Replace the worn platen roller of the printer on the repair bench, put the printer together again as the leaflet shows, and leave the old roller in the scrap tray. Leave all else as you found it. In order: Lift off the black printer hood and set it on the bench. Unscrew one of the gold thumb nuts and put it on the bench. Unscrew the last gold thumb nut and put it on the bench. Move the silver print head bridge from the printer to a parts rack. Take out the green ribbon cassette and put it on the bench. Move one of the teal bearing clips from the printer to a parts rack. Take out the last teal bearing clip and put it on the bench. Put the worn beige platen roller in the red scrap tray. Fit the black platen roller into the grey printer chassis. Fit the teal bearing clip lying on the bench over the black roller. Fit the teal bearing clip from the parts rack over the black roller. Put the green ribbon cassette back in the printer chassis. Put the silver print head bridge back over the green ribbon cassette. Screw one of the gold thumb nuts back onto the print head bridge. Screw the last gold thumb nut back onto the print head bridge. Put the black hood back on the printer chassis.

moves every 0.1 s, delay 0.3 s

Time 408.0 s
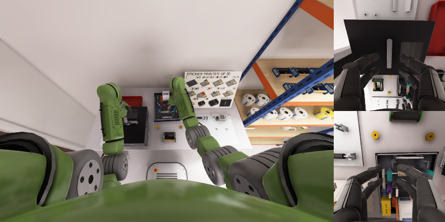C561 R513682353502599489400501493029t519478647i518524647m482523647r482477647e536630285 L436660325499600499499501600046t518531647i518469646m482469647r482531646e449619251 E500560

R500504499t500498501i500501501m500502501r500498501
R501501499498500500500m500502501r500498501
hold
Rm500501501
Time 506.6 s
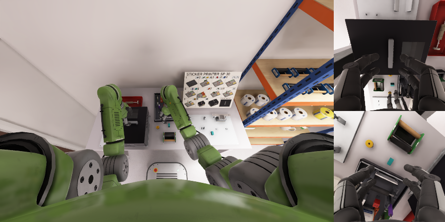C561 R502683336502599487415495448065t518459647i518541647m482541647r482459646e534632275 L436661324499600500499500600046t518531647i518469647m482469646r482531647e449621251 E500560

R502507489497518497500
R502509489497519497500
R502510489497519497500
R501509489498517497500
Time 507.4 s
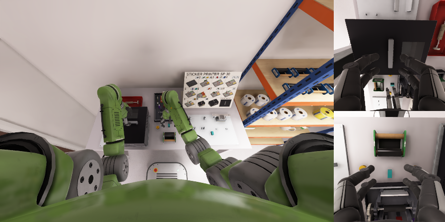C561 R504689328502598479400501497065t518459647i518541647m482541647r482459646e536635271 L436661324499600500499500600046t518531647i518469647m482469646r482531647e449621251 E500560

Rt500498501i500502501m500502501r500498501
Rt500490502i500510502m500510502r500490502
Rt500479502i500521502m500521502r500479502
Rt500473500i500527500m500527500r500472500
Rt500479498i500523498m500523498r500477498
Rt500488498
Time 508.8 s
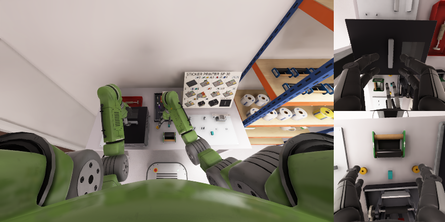C561 R504689328501598479400501498126t518428647i518572647m482572647r482428647e536636271 L436661324499600500499500600046t518531647i518469647m482469646r482531647e449621251 E500560

R500504498t500505500i500489500m500488500r500512500
R500504498t500505500i500488500m500488500r500513500
R500503499t500507500i500488498m500487497r500513495
R501503500t500508500i500488494m500488492r500513491
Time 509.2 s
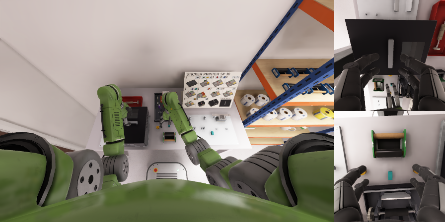C561 R504691328502598479400501498101t518442647i518558647m482558646r482443646e536636271 L436661324499600500499500600046t518531647i518469647m482469646r482531647e449621251 E500560

R501504499t500508500i500487488m500487486r500513486
R501504499t500508497i500488486m500488487r500511489
R501503499t500509493i500489490m500489492r500510493
R501503499t500509490i500490495m500490497r500510498
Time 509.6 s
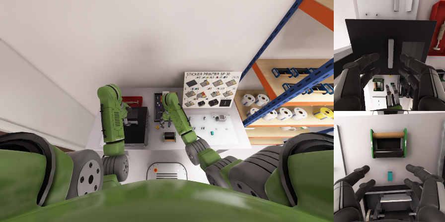C561 R504693328502598479400501498077t518450647i518543644m482541643r482460642e536637270 L436661324499600500499500600046t518531647i518469647m482469646r482531647e449621251 E500560

R501504499t500512487i500491499m500494499r500506499
Rt500511491i500495500m500495500r500505500
Rt500509495i500496500m500496500r500503500
Rt500506499
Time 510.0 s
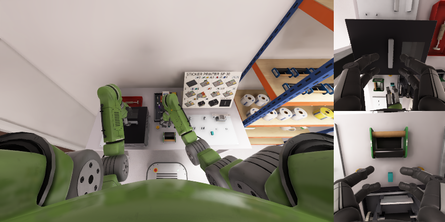C561 R504694328501598479400501498050t518462640i518528631m482526631r482474631e536637270 L436661324499600500499500600046t518531647i518469647m482469646r482531647e449621251 E500560

Rt500505500
hold
R500504499t500505498i500496498m500496498r500504498
R500509499t500502500i500499500m500500501r500501500
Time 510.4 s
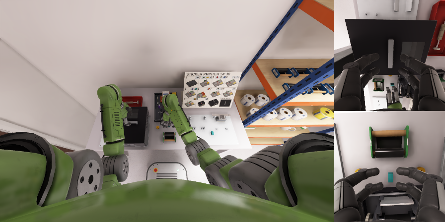C561 R504695328501598479400501498031t518474631i518522630m482521630r482479631e536637270 L436661324499600500499500600046t518531647i518469647m482469646r482531647e449621251 E500560

R501511499t500502499i500496499m500497499r500504499
R501511499t500500501i500502501m500502501r500498501
R501511499i500502501
R500510499
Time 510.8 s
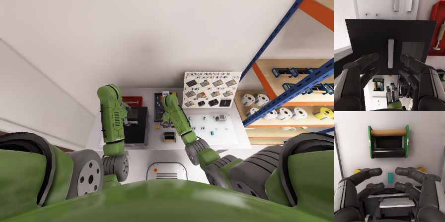C561 R504697328502598479400501498024t518479630i518519630m482519630r482481630e536638270 L436661324499600500499500600046t518531647i518469647m482469646r482531647e449621251 E500560

R500506499
hold
hold
hold
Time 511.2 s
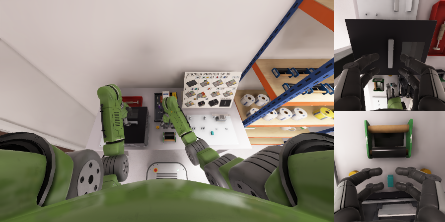C561 R504702328502598478400501498025t518479631i518520631m482520631r482480630e536638270 L436661324499600500499500600046t518531647i518469647m482469646r482531647e449621251 E500560

R501501499
R501503498
R500504498
R500504498
R500504498
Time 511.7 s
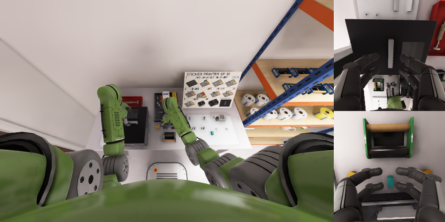C561 R504703328501598479400501498025t518479631i518521631m482520631r482479631e536639270 L436661324499600500499500600046t518531647i518469647m482469646r482531647e449621251 E500560

R500504498
R499504498
R499504498
hold
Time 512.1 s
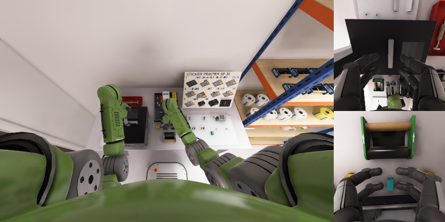C561 R504705327502598479400501498025t518479631i518521631m482520631r482479631e536639270 L436661324499600500499500600046t518531647i518469647m482469646r482531647e449621251 E500560

hold
R501500499
hold
hold
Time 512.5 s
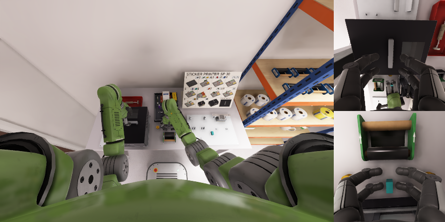C561 R503706327502598479400501498025t518479631i518521631m482520631r482479631e536639270 L436661324499600500499500600046t518531647i518469647m482469646r482531647e449621251 E500560

Rt500506500i500495500m500495500r500505500
hold
Ri500495500m500495500r500505500
Rt500503500i500495500m500495500r500505500
Ri500495500m500495500r500505500
Rt500503500i500495500m500495500r500505500
Rt500504500i500495500m500500499r500500499
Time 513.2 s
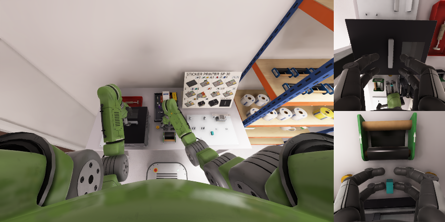C561 R503706327501598479400501498015t518485631i518516631m482516631r482484631e536639270 L436661324499600500499500600046t518531647i518469647m482469646r482531647e449621251 E500560

Rt500504500i500495500r500499499
Rt500504500i500495500m500500499
Rt500504500i500495500
Rt500504500
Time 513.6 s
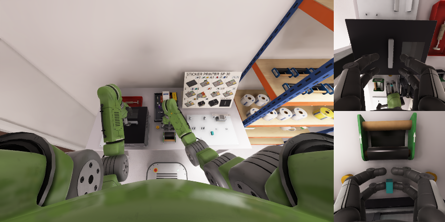C561 R503706327501598479400501498006t518488631i518510631m482514632r482486631e536639270 L436661324499600500499500600046t518531647i518469647m482469646r482531647e449621251 E500560

Rt500504500
Rt500502497i500494496m500494497r500506497
Rt500507493i500486490m500486492r500514492
Rt500512489i500479483m500479486r500521486
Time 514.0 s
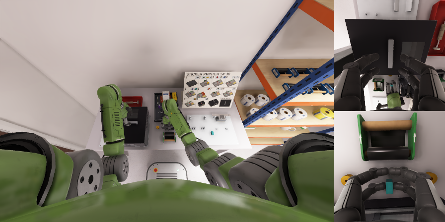C561 R503706327501598479400501498000t518492631i518506631m482514631r482485631e536639270 L436661324499600500499500600046t518531647i518469647m482469646r482531647e449621251 E500560

Rt500514490i500479483m500478486r500522486
hold
R500500499
Rm500478485
hold
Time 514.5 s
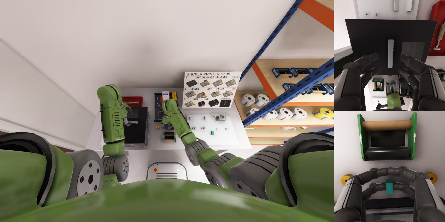C561 R503706327501598479400501498000t518494629i518504629m482512630r482487630e536639270 L436661324499600500499500600046t518531647i518469647m482469646r482531647e449621251 E500560

hold
R500486499
R500473500
R497466501
R494468501499500500500
R489469502
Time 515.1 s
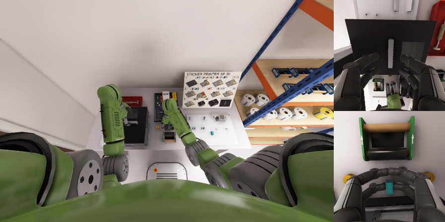C561 R503703327501598479400501498000t518494629i518504629m482512630r482487630e536639270 L436661324499600500499500600046t518531647i518469647m482469646r482531647e449621251 E500560

R486473505
R484481513500499500500
R483489521500498500500
R482493524500498500500
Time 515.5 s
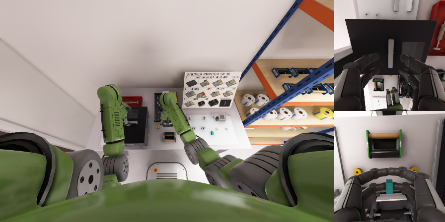C561 R500690328501598479400501498000t518494629i518504629m482512630r482487630e535637271 L436661324499600500499500600046t518531647i518469647m482469646r482531647e449621251 E500560

R482494525500497500500
R482494525
R483495526500498501500
R486500527501498501500
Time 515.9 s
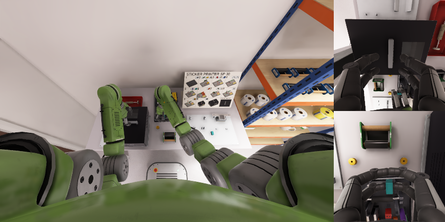C561 R492686336502598478400501496000t518494629i518504629m482512630r482487630e529631280 L436661324499600500499500600046t518531647i518469647m482469646r482531647e449621251 E500560

R490505526
R495505516
R498501506
hold
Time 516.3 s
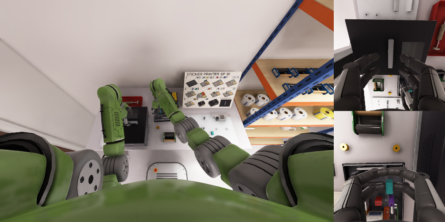C561 R486685347503597477400501492000t518494629i518504629m482512630r482487630e523623291 L436661324499600500499500600046t518531647i518469647m482469646r482531647e449621250 E500560

hold
hold
hold
hold
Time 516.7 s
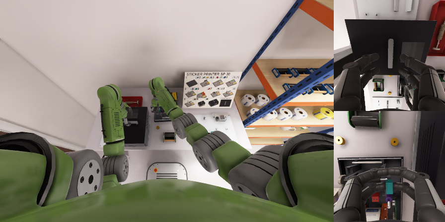C561 R484686350502598478400501492000t518494629i518504629m482512630r482487630e521620295 L436661324499600500499500600046t518531647i518469647m482469646r482531647e449621250 E500560

R501502499
R502503499
R502504499
R501503499
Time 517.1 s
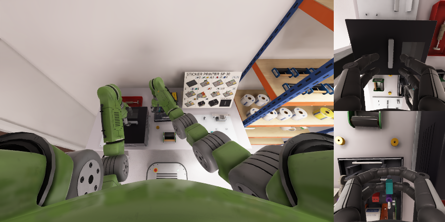C561 R484686350502598478400501492000t518494629i518504629m482512630r482487630e521620295 L436661324499600500499500600046t518531647i518469647m482469646r482531647e449621250 E500560

R500503499
R500503499
R501502499
hold
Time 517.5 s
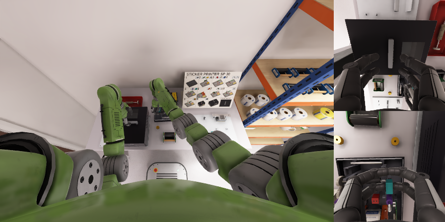C561 R484688350502598478400501492000t518494629i518504629m482512630r482487630e521620295 L436661324499600500499500600046t518531647i518469647m482469646r482531647e449621250 E500560

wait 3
R501500499
R501501498
R501501498
R501501499
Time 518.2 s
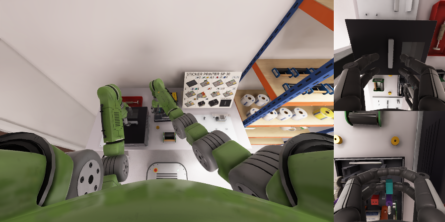C561 R484689350502598478400501492000t518494629i518504629m482512630r482487630e521620295 L436661324499600500499500600046t518531647i518469647m482469646r482531647e449621250 E500560

hold
R502501499
hold
R501501498
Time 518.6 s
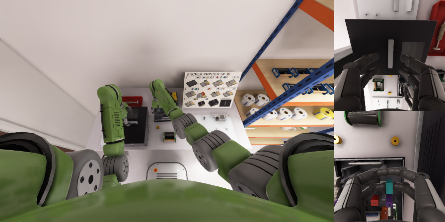C561 R484690350502598478400501492000t518494629i518504629m482512630r482487630e521620295 L436661324499600500499500600046t518531647i518469647m482469646r482531647e449621250 E500560

hold
R500501498
R501501499
R501502499
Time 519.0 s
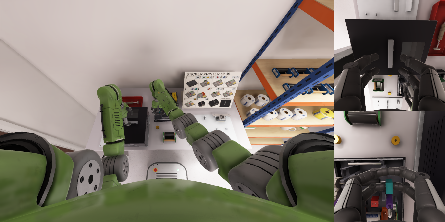C561 R485691350502598478400501492000t518494629i518504629m482512630r482487630e521621295 L436661324499600500499500600046t518531647i518469647m482469646r482531647e449621250 E500560

hold
R501501499
R502502498
R501502499
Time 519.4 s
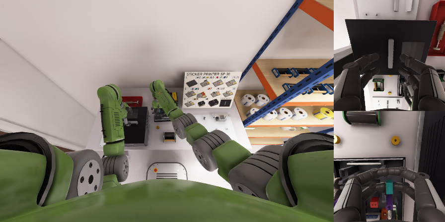C561 R484691350502598478400501492000t518494629i518504629m482512630r482487630e521620295 L436661324499600500499500600046t518531647i518469647m482469646r482531647e449621250 E500560

R501502499
Rt501512491
R501502498
hold
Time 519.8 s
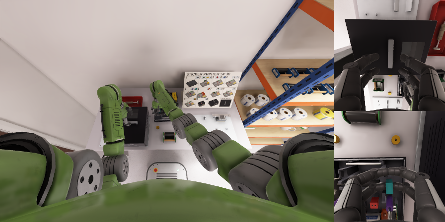C561 R485692350502598479400501492000t518494629i518504629m482512630r482487630e521620295 L436661324499600500499500600046t518531647i518469647m482469646r482531647e449621250 E500560

hold
hold
R502502498500500500500
hold
R502503498
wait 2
R502504497
hold
R502505498
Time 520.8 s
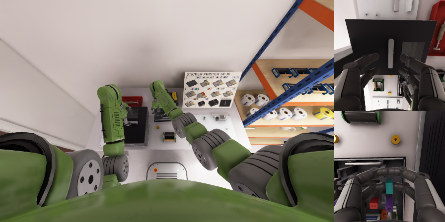C561 R484692351502598478400501493000t519494628i518504629m482512630r482487630e520620296 L436661324499600500499500600046t518531647i518469647m482469646r482531647e449621251 E500560

hold
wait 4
R502506498
hold
R502507498i500480485
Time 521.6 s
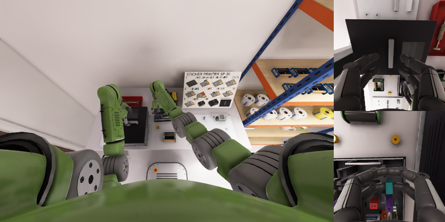C560 R484693351502598478400501493000t519494628i518504629m482512630r482487630e520620297 L436661324499600500499500600046t518531647i518469647m482469646r482531647e449621251 E500560

hold
hold
R502508498
hold
R501500500
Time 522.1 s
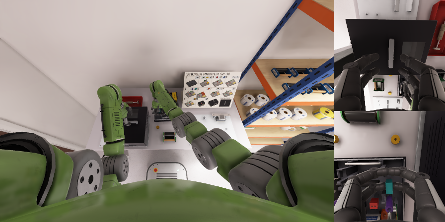C560 R484693351502598479400501493000t519494628i518504628m482512630r482486630e520620298 L436661325499600500499500600046t518531647i518469647m482469646r482531647e449621252 E500560

R501499499
hold
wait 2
Rr500522485
hold
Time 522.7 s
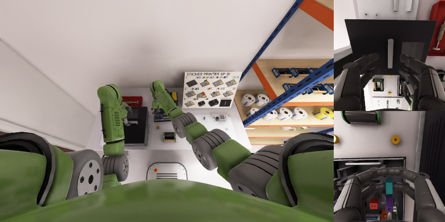C561 R485692350503598478400501493000t519494628i518504629m482512630r482487630e520620296 L436661324499600500499500600046t518531647i518469647m482469646r482531647e449621251 E500560

R501499499
R501498498t500507495i500487491m500484490r500516490
Rt500497500i500502499m500496497r500505497
Rt500489502i500513501m500505500r500497500
Rt500489503i500514502m500507501r500496501
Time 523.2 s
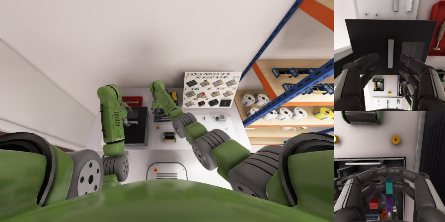C561 R484692350502598478400501493000t519494628i518504629m482512630r482487630e520620296 L436661324499600500499500600046t518531647i518469647m482469646r482531647e449621250 E500560

Rt500489503m500507501r500496501
Rt500493502m500503501
Rr500499500
Rt499498501
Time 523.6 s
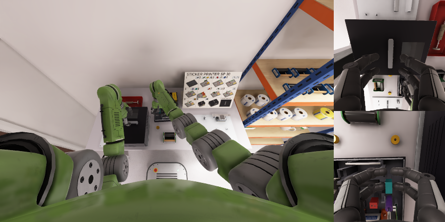C561 R484692350502598478400501493010t519486629i518513629m482515630r482484630e521620295 L436661324499600500499500600046t518531647i518469647m482469646r482531647e449621250 E500560

hold
hold
Rt500500501
hold
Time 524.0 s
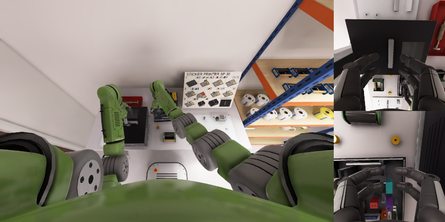C561 R484692350502598478400501492021t519481630i518518630m482518631r482482631e520620296 L436661324499600500499500600046t518531647i518469647m482469646r482531647e449621250 E500560

Rt500500501
R501497498t500500501
R501493498
R501490499t500501500
R501490499
R501494499
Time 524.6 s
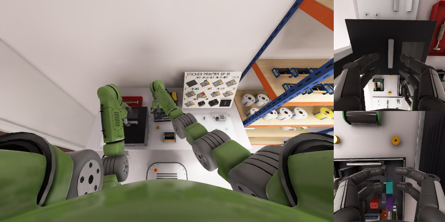C561 R485691350502598478400501492021t518481631i518518630m482518631r482482631e521620295 L436661324499600500499500600046t518531647i518469647m482469646r482531647e449621250 E500560

hold
hold
R501499499
R503497498t500497500i500503501m500502500r500498500
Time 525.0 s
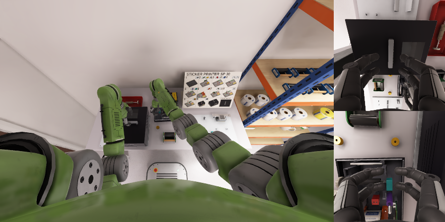C561 R485689350502598478400501492020t518482631i518518630m482518631r482482631e521621295 L436661324499600500499500600046t518531647i518469647m482469646r482531647e449621250 E500560

R514490490
R527484482i500502500
R537489478500501500500
R541496479
R543501481
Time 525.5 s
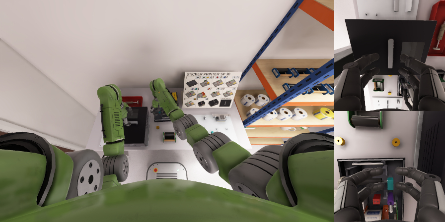C561 R487687349502598479400501492024t518480631i518520631m482520631r482480631e523622293 L436661324499600500499500600046t518531647i518469647m482469646r482531647e450621250 E500560

R544502482499501499500
R543501483
R542500483499501499500
R543500484499501500500
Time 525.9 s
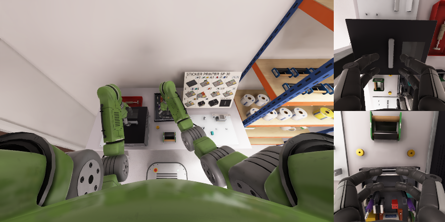C561 R502684341502598479400500493025t518479631i518520631m482520631r482480631e532630283 L436661324499600500499500600046t518531647i518469647m482469646r482531647e449621251 E500560

R545502483499501500500e517499480
R545502483499501499500
R544502483499501499500e514495481
R543501483500501499500
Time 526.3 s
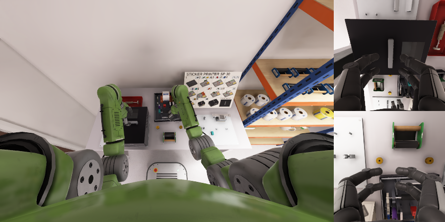C561 R519685335501598479400500495025t518479631i518520631m482520631r482480631e541634273 L436661324499600500499500600046t518531647i518469647m482469646r482531647e449621250 E500560

R543502482500501499500
R542502481
R542501482499501499500
R542504483
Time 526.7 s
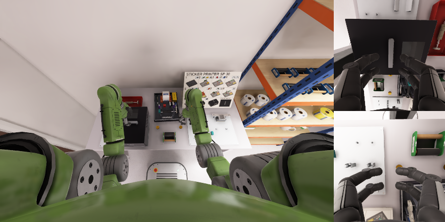C561 R537685329501598479400500497025t518479631i518520631m482520631r482480631e547633265 L436661324499600500499500600046t518531647i518469647m482469646r482531647e449621251 E500560

R542508484
R542511484
R541510484
R540511483
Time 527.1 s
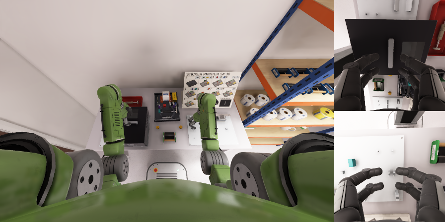C561 R555686322501598478400500498025t518479631i518520631m482520631r482480631e550633258 L436661324499600500499500600046t518531647i518469647m482469646r482531647e449621251 E500560

R539512482500499499500
R537516484
R534518487
R521513492
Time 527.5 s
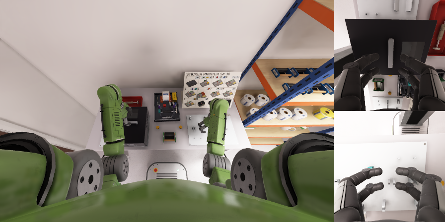C561 R572691316501598478400500498025t518479631i518520631m482520631r482480631e552634254 L436661324499600500499500600046t518531647i518469647m482469646r482531647e449621251 E500560

R508504497
hold
hold
hold
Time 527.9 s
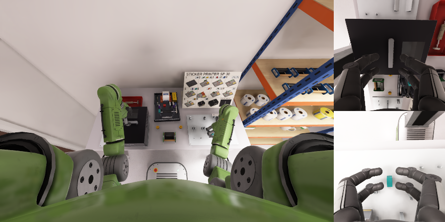C560 R585697311501598478400500497025t518479631i518520631m482520631r482480631e554636253 L436661324499600500499500600046t518531647i518469647m482469646r482531647e449621251 E500560

R500500499
R500502499
R500504499
R500505499
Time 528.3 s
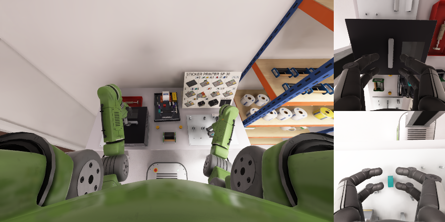C561 R585697311502598478400501497025t518479631i518520631m482520631r482480631e554636253 L436661324499600500499500600046t518531647i518469647m482469646r482531647e449621251 E500560

R500506500
R500506500
R500506500
R500505500
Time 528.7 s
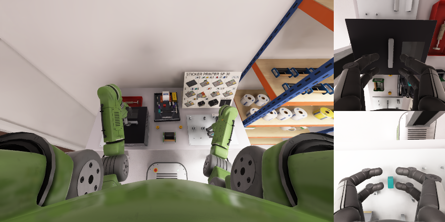C561 R585699311501597478400501497025t518479631i518520631m482520631r482480631e554637253 L436661324499600500499500600046t518531647i518469647m482469646r482531647e449621251 E500560

hold
hold
hold
hold
